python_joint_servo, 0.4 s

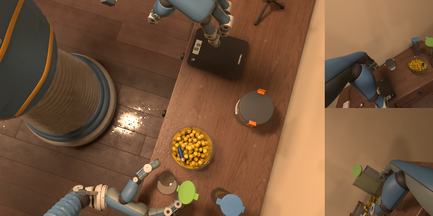R joints 82 44 38 100 -56 70 61, 731 -234 113, 57 82 0, 82 -57 -1, 116, tips 27 3 198, 37 145 199, 7 146 200, -22 147 194. L joints 166 -8 4 118 10 -10 -2, 643 193 397, 0 0 -100, -100 0 0, 154, tips 26 17 196, 37 -167 198, 7 -168 200, -22 -169 194. Torso joints 319. Camera 700 -148 1159, -6 15 -99, 95 31 -1
right.servo_j([1.423, 0.767, 0.658, 1.739, -0.981, 1.225, 1.057])
right.gripper.move(0.116)
right.move_thumb(0.027, 0.003, 0.198)
right.move_index(0.037, 0.145, 0.199)
right.move_middle(0.007, 0.146, 0.200)
right.move_ring(-0.022, 0.147, 0.194)
left.servo_j([2.889, -0.139, 0.068, 2.056, 0.181, -0.178, -0.027])
left.gripper.move(0.154)
left.move_thumb(0.026, 0.017, 0.196)
left.move_index(0.037, -0.167, 0.198)
left.move_middle(0.007, -0.168, 0.200)
left.move_ring(-0.022, -0.169, 0.194)
torso.move(0.319)

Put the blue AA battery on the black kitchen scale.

right.servo_j([1.432, 0.828, 0.621, 1.772, -1.039, 1.246, 1.070])
right.move_index(0.037, 0.146, 0.199)
